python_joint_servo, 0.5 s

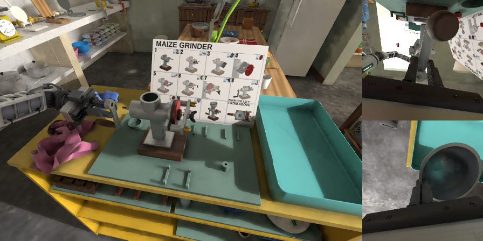R joints 134 78 -121 104 -79 96 -91, 393 -408 235, 6 2 -100, 90 43 6, 2. L joints 65 55 -85 49 -9 95 -119, 483 301 143, -1 -99 -11, 99 -3 14, 21. Torso joints 431. Base. Camera 123 15 471, 73 13 -67, 18 -98 0
right.servo_j([2.332, 1.362, -2.110, 1.807, -1.385, 1.677, -1.592])
right.gripper.move(0.002)
left.servo_j([1.140, 0.968, -1.481, 0.860, -0.160, 1.650, -2.082])
left.gripper.move(0.021)
torso.move(0.431)
base.move(0.000, 0.000, 0.000)

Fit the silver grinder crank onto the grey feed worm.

right.servo_j([2.334, 1.366, -2.108, 1.809, -1.385, 1.677, -1.592])
right.gripper.move(0.000)
left.servo_j([1.058, 0.859, -1.417, 0.747, -0.099, 1.703, -2.258])
left.gripper.move(0.000)
